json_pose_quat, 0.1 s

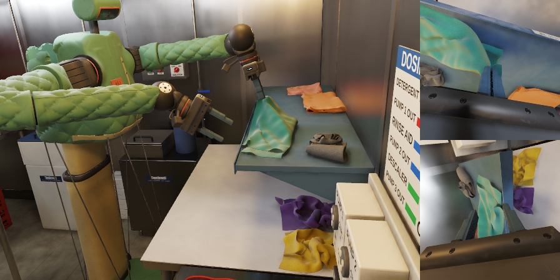R 735 -414 1321, 83 15 -53, -52 -10 -85, 50. L 808 -172 1370, 30 3 -95, -10 100 0, 2. Base. Camera 1003 -1344 1646, -30 89 -34, 95 29 -8
{"right": {"position": [0.735, -0.414, 1.321], "rotation": [0.371, -0.675, 0.557, -0.311], "gripper": 0.050}, "left": {"position": [0.808, -0.172, 1.370], "rotation": [0.151, -0.048, 0.987, 0.005], "gripper": 0.002}, "base": [0.000, 0.000, 0.000]}

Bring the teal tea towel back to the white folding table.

{"right": {"position": [0.733, -0.410, 1.320], "rotation": [0.375, -0.672, 0.558, -0.310], "gripper": 0.053}, "left": {"position": [0.805, -0.173, 1.370], "rotation": [0.157, -0.048, 0.986, 0.007], "gripper": 0.000}}
